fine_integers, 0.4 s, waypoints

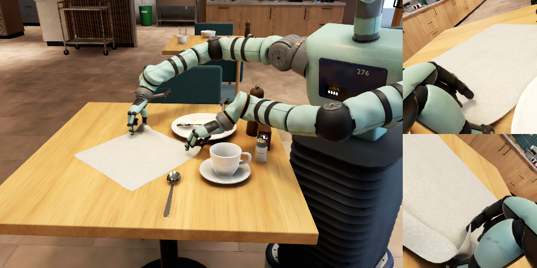R 515 -546 16, 12 12 -98, 96 25 15, 28, tips 13 11 104, 13 67 105, 6 37 62. L 449 -317 19, 8 -45 -89, -98 11 -14, 27, tips 13 -12 105, 12 -67 106, 5 -37 63. Camera 1046 359 492, -61 -66 -43, -74 68 0
51519,-54594,1627,18896,24649,2675,2791,1296,1141,10425,1280,6696,10508,558,3688,6219,44949,-31681,1889,18574,-21404,5879,2732,1271,-1177,10461,1230,-6680,10566,538,-3658,6252

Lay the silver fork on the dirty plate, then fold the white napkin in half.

50113,-57098,3558,16852,26283,1844,2853,1240,1134,10427,1285,6689,10511,559,3664,6192,44740,-31543,4480,17089,-21987,4508,2697,1254,-1193,10461,1226,-6672,10568,539,-3615,6251
